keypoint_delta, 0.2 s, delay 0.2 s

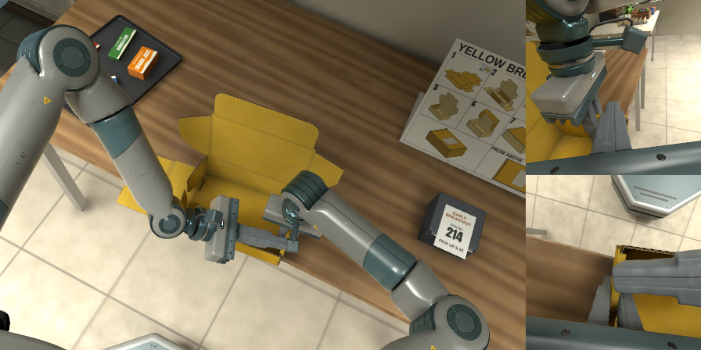R 149 1062 364, 0 100 0, -94 0 34, 10. L 125 972 322, 91 40 -6, -6 0 -100, 0. Base. Camera 1861, 8 89 45, 100 -9 0

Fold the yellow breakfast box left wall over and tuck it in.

R500500499514500496487500506 L500501500 B500500500
